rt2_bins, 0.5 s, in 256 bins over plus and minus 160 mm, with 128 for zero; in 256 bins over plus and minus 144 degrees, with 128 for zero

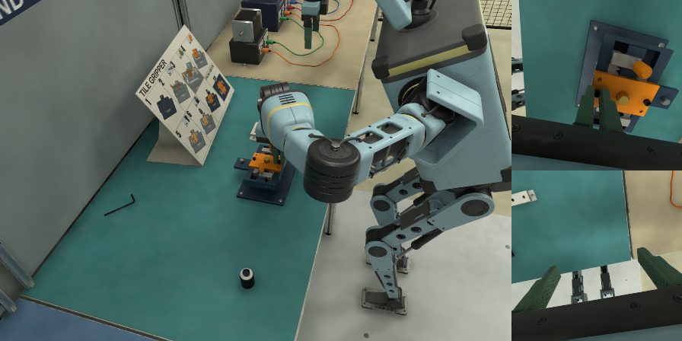R 409 -139 256, 0 0 -100, 0 -100 0, 110. L 412 277 95, -1 -1 -100, 100 0 -1, 9. Base. Camera 176 1073 880, 26 -66 -70, -95 -30 -7

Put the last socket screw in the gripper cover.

0 128 128 128 128 128 128 0 128 129 129 128 128 76 255 128 128 128
